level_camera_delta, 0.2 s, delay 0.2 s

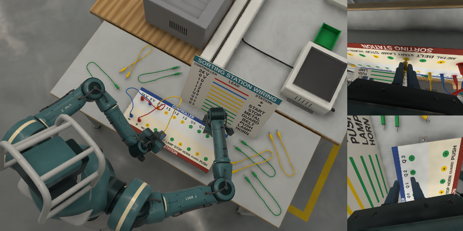R 181 1404 356, 0 100 0, -41 0 -91, 30. L -43 1429 330, 45 76 47, -71 -1 70, 10. Base. Camera 1511, 1 96 28, 100 -1 0

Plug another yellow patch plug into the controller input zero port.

R500500500 L500506501500500500490 B500500500
